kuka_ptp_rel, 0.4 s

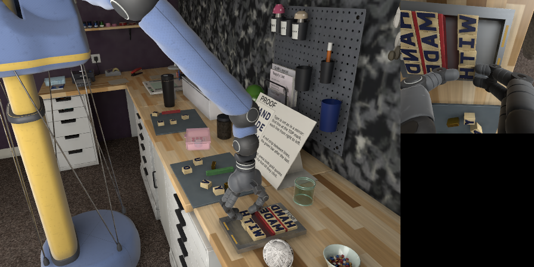R joints 70 79 -123 74 -38 8 -80, 460 -882 779, 0 0 -100, -99 15 0, 28, tips 0 -27 159, 15 23 160, -15 23 161. Torso joints 932. Base. Camera -36 -1573 1460, 41 82 -41, 89 -46 -4

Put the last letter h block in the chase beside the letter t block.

PTP_REL {A1 -0.38, A2 -0.27, A3 -0.04, A4 -0.32, A5 0.41, A6 0.17, A7 0.13}
GRIP(13.0)
